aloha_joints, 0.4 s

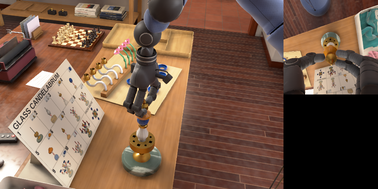R joints -26 126 33 123 -72 27 115, 600 -424 257, 1 0 -100, 87 50 1, 28, tips 0 -27 159, 15 23 160, -15 24 160. Torso joints 580. Base. Camera 961 223 861, -38 -71 -59, -89 46 3
[-0.453, 2.206, 0.569, 2.141, -1.259, 0.467, 2.014, 0.18, 0.000, -0.027, 0.159, 0.015, 0.023, 0.160, -0.015, 0.024, 0.160, 0.580, 0.000, 0.000, 0.000]

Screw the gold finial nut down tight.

[-0.430, 2.226, 0.531, 2.141, -1.227, 0.478, 1.247, 0.18, 0.000, -0.026, 0.159, 0.015, 0.025, 0.160, -0.015, 0.024, 0.160, 0.578, 0.000, 0.000, 0.000]
